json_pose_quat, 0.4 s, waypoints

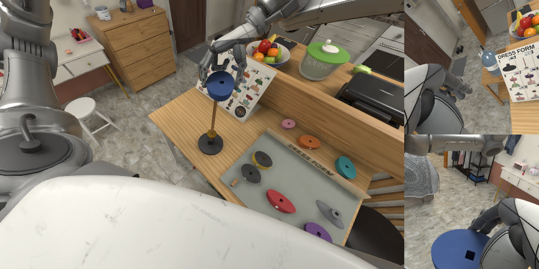R 457 75 390, -41 -5 -91, -14 99 0, 74, tips 11 6 133, 26 97 136, 7 96 135, -11 44 71. L 570 363 524, 0 0 -100, -100 0 0, 104, tips 9 10 133, 25 -112 135, 7 -113 135, -11 -113 131. Base. Camera 122 24 656, 49 16 -86, 31 -95 0
{"right": {"position": [0.457, 0.075, 0.390], "rotation": [0.209, 0.070, -0.975, 0.013], "gripper": 0.074, "thumb": [0.011, 0.006, 0.133], "index": [0.026, 0.097, 0.136], "middle": [0.007, 0.096, 0.135], "ring": [-0.011, 0.044, 0.071]}, "left": {"position": [0.570, 0.363, 0.524], "rotation": [0.001, 0.707, -0.707, 0.000], "gripper": 0.104, "thumb": [0.009, 0.010, 0.133], "index": [0.025, -0.112, 0.135], "middle": [0.007, -0.113, 0.135], "ring": [-0.011, -0.113, 0.131]}, "base": [0.000, 0.000, 0.000]}

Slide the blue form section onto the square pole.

{"right": {"position": [0.458, 0.084, 0.391], "rotation": [0.208, 0.069, -0.976, 0.010], "gripper": 0.060, "thumb": [0.013, 0.015, 0.132], "index": [0.026, 0.091, 0.136], "middle": [0.007, 0.085, 0.134], "ring": [-0.011, 0.043, 0.070]}, "left": {"position": [0.570, 0.362, 0.524]}}
